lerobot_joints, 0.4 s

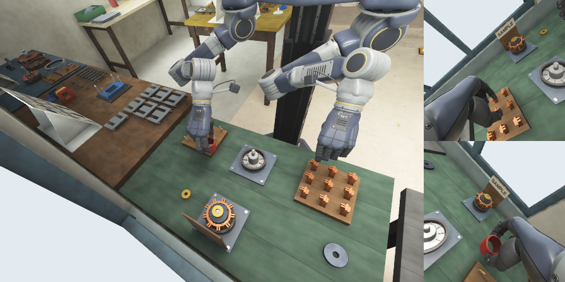R joints 46 63 -72 112 46 -86 38, 489 -135 935, 0 0 -100, 97 26 0, 40, tips 15 19 124, 23 74 126, 6 74 125, -10 41 60, -21 41 54. L joints -62 60 72 134 -44 -102 -50, 394 193 953, 0 0 -100, -100 0 0, 14, tips 15 -27 124, 15 -67 126, 7 -44 74, -10 -40 66, -21 -39 60. Torso joints 530. Base. Camera 780 165 1441, -46 -45 -77, -53 83 -17
{"right_j1.pos": 46.0, "right_j2.pos": 63.4, "right_j3.pos": -72.0, "right_j4.pos": 111.8, "right_j5.pos": 46.0, "right_j6.pos": -86.1, "right_j7.pos": 37.6, "right_grip.pos": 42, "right_thumb_x.pos": 15.0, "right_thumb_y.pos": 19.2, "right_thumb_z.pos": 123.9, "right_index_x.pos": 23.5, "right_index_y.pos": 74.1, "right_index_z.pos": 125.8, "right_middle_x.pos": 6.3, "right_middle_y.pos": 74.3, "right_middle_z.pos": 125.2, "right_ring_x.pos": -9.7, "right_ring_y.pos": 41.1, "right_ring_z.pos": 59.6, "right_little_x.pos": -21.3, "right_little_y.pos": 41.0, "right_little_z.pos": 53.8, "left_j1.pos": -61.7, "left_j2.pos": 59.8, "left_j3.pos": 72.0, "left_j4.pos": 133.9, "left_j5.pos": -44.4, "left_j6.pos": -102.0, "left_j7.pos": -50.4, "left_grip.pos": 14, "left_thumb_x.pos": 14.6, "left_thumb_y.pos": -26.7, "left_thumb_z.pos": 124.1, "left_index_x.pos": 15.2, "left_index_y.pos": -67.2, "left_index_z.pos": 125.7, "left_middle_x.pos": 6.6, "left_middle_y.pos": -43.6, "left_middle_z.pos": 73.9, "left_ring_x.pos": -10.1, "left_ring_y.pos": -40.4, "left_ring_z.pos": 66.0, "left_little_x.pos": -21.4, "left_little_y.pos": -39.1, "left_little_z.pos": 59.5, "t1.pos": 530.4, "forward.pos": 0.0, "left.pos": 0.0, "turn_left.pos": 0.0}

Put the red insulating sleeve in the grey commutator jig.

{"right_j1.pos": 36.8, "right_j2.pos": 63.8, "right_j3.pos": -73.8, "right_j4.pos": 114.5, "right_j5.pos": 41.7, "right_j6.pos": -90.7, "right_j7.pos": 48.4, "right_grip.pos": 26, "right_thumb_x.pos": 15.3, "right_thumb_y.pos": 24.0, "right_thumb_z.pos": 123.2, "right_index_x.pos": 23.9, "right_index_y.pos": 71.4, "right_index_z.pos": 124.9, "right_middle_x.pos": 6.3, "right_middle_y.pos": 72.5, "right_middle_z.pos": 124.2, "right_ring_x.pos": -9.8, "right_ring_y.pos": 41.2, "right_ring_z.pos": 59.5, "right_little_x.pos": -20.3, "right_little_y.pos": 40.2, "right_little_z.pos": 54.5, "left_j1.pos": -61.6, "left_j2.pos": 59.8, "left_j3.pos": 72.0, "left_j4.pos": 133.9, "left_j5.pos": -44.3, "left_j6.pos": -102.0, "left_j7.pos": -50.5, "left_grip.pos": 14, "left_thumb_x.pos": 14.7, "left_thumb_y.pos": -26.6, "left_thumb_z.pos": 124.2, "left_index_x.pos": 14.9, "left_index_y.pos": -67.3, "left_index_z.pos": 125.2, "left_middle_x.pos": 6.6, "left_middle_y.pos": -43.6, "left_middle_z.pos": 73.9, "left_ring_x.pos": -10.0, "left_ring_y.pos": -40.3, "left_ring_z.pos": 65.7, "left_little_x.pos": -20.7, "left_little_y.pos": -39.1, "left_little_z.pos": 59.3, "t1.pos": 530.4, "forward.pos": -0.2, "left.pos": 0.2, "turn_left.pos": 0.0}
